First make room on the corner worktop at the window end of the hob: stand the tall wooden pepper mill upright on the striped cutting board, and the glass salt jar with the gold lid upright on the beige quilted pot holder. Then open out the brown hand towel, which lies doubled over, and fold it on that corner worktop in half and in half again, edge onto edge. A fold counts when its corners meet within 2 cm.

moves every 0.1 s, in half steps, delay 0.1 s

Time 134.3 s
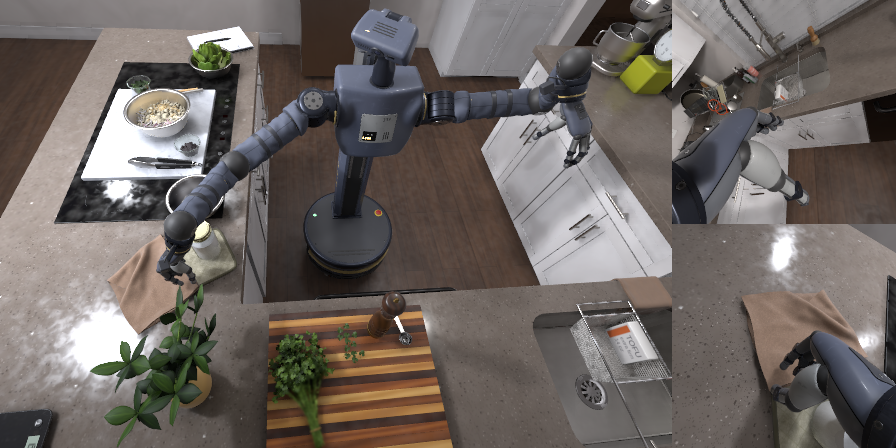C558 R406726336531592477405532497014t515527624i515567625m507544574r490540566l479539559e431700423 L664655414500600500450500587096t515512623i521394624m504394625r487393622l472396602e684664481

R432468508483514515500
R408492507481514519500
R398506506480514521500
R399510508480514521500
R402514508482512520500
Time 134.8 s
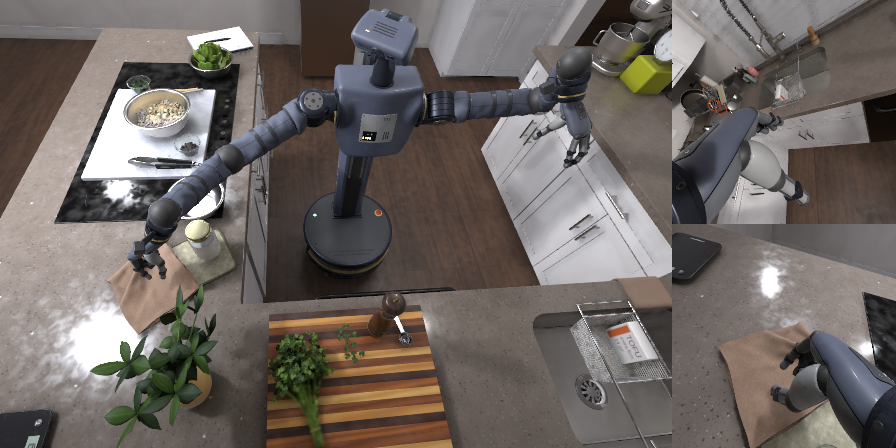C558 R384721337513590459402517505014t515526624i515567625m507544574r490540566l479539559e427699428 L664655414500600500450500587096t515512623i521394624m504394625r487393622l472396602e684664481

R400518509481512519500
R405526509483510518500
R409530509486508516500
R427528507489506513500
R447522505490506511500
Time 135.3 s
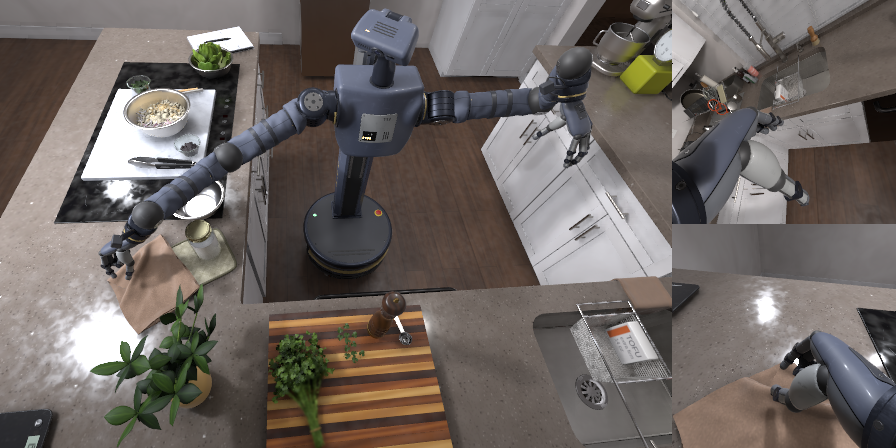C558 R358727339496584446401503512014t515526624i515568625m507544574r490540566l479539559e425700431 L664655414500600500450500587096t515512623i521394624m504394625r487393622l472396602e684664481

R472512503
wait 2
R500500500
hold
Rt501499500i500501500
R502504499
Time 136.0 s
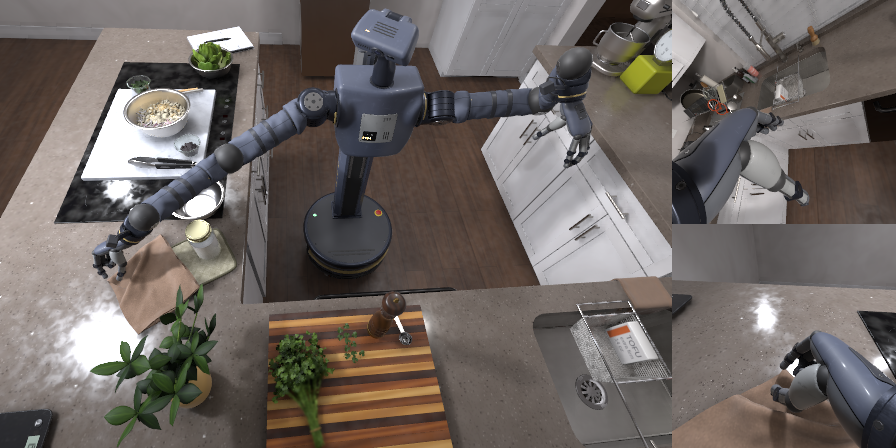C558 R353729339492582443401500514014t515526624i515568625m507544574r490540566l479539559e425700430 L664655414500600500450500587096t515512623i521394624m504394625r487393622l472396602e684664481

R502510499
R502512499
R502512499
R502512499
R503512501
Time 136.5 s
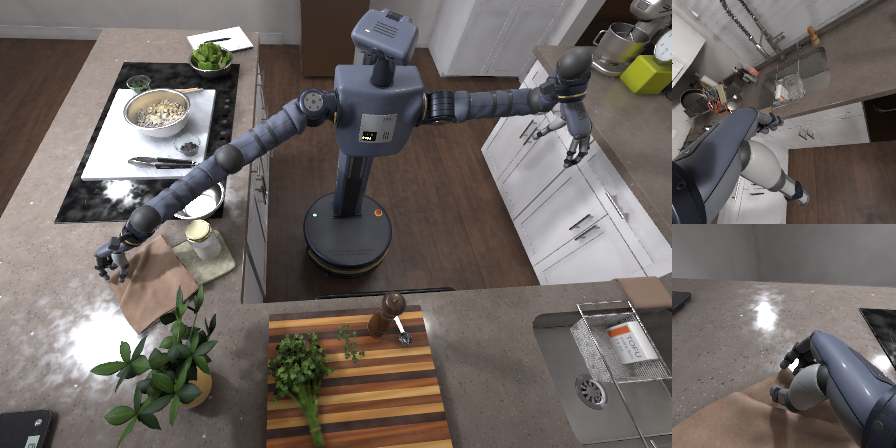C558 R353731339492582444401500514015t515526624i515568625m507544574r490540566l479539559e426700430 L664655414500600500450500587096t515512623i521394624m504394625r487393622l472396602e684664481

R503510501
R500510500
R500512500
R500512500
R500512500e498498504
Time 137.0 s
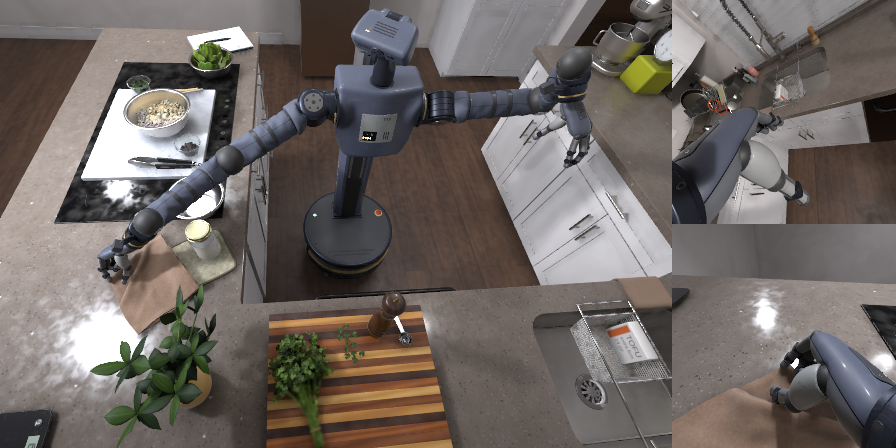C558 R354735339492582443401500514015t515526624i515568625m507544574r490540566l479539559e426702430 L664655414500600500450500587096t515512623i521394624m504394625r487393622l472396602e684664481

R500512500
R498510501
R500510500t500505499i500495499m500499499r500501499l500500499
R500512500t500510498i501490498m500500497r500500497l500500497
R500512500t500512497i501489497m500500497l501500497
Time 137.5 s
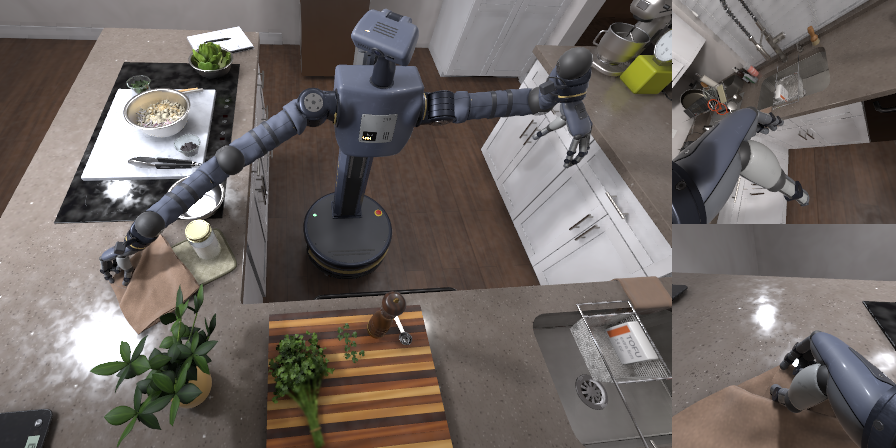C558 R353737339492582443401500514011t516528623i516565625m507544573r490540565l479539559e426702431 L664655414500600500450500587096t515512623i521394624m504394625r487393622l472396602e684664481

Rt500507499i501494499m500500497r500500497
R498506501500500500500t499505499i500497499m500500497r500500497l501501498
Rt500510497i501491497m500500497r500500497l500500498
R494504501t500514496i502488496m500500497r500500497l500500498
R493504500t500513496i502489496m500500497r500500497l500500498
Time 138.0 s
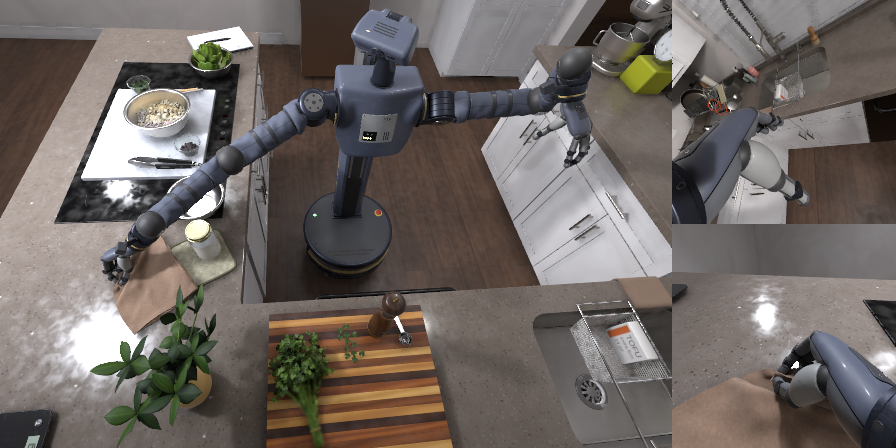C558 R353738339492582443401500514000t517537622i517556622m507544568r490540560l479540555e426702431 L664656414500600500450500587096t515512623i521394624m504394625r487393622l472396602e684664481

R493504500i502489496m500500497l500501498
R493504500t500514495i502488496m500500497r500501498l500501498
R492504502m500501498
R494504501t500515495i501487495m500501498l500501499
Ri501486494r499501499
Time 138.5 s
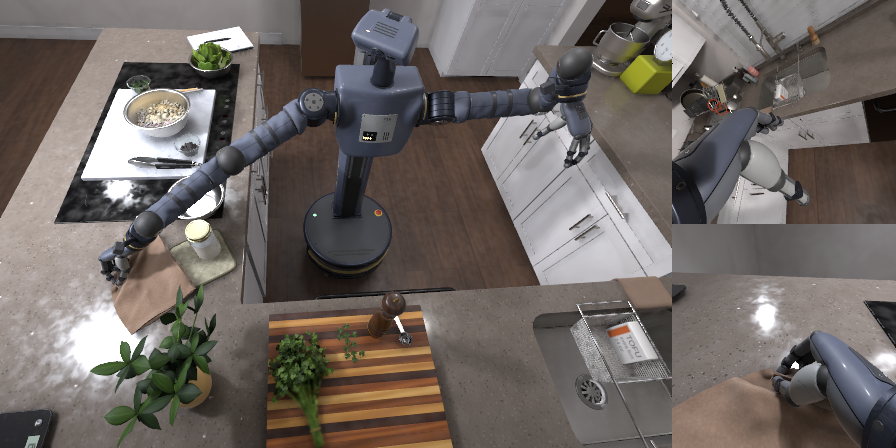C558 R352738339492582443401500514000t518538622i518555623m507545563r491541557l479541552e427702430 L664656414500600500450500587096t515512623i521394624m504394625r487393622l472396602e684664481

Rt500516494
Rr500501499
Rr500502499
hold
R497502502
R494490506
R490474511
R488464512
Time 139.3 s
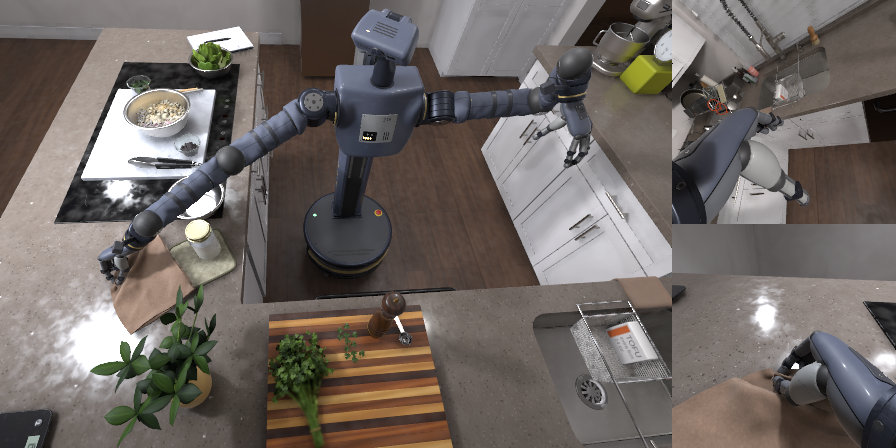C558 R351736340492582443401500514000t517538623i516555623m507545563r490543556l478542551e426701431 L664656414500600500450500587096t515512623i521394624m504394625r487393622l472396602e684664481

R492462510
R497476507
hold
hold
hold
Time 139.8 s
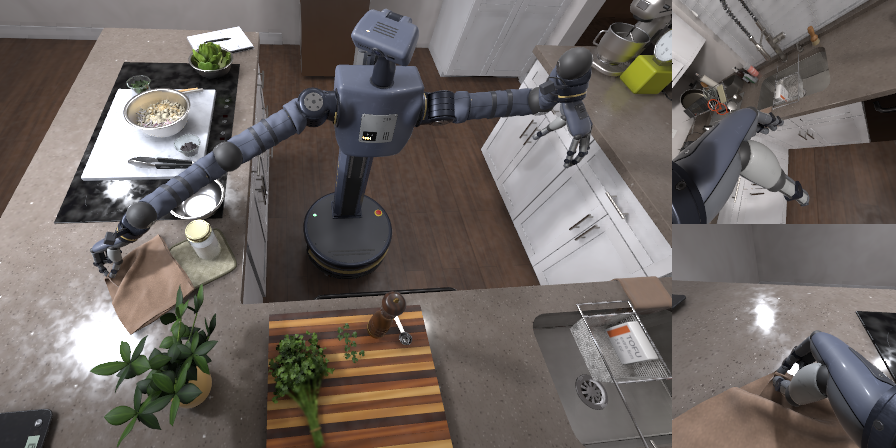C558 R350730342492582443401500514000t517539623i516555623m507545563r490543556l478542551e424699432 L664655414500600500450500587096t515512623i521394624m504394625r487393622l472396602e684664481

hold
R485490507496506500500
R472484515492510502500
R465492519492512502500
R465506519492512502500
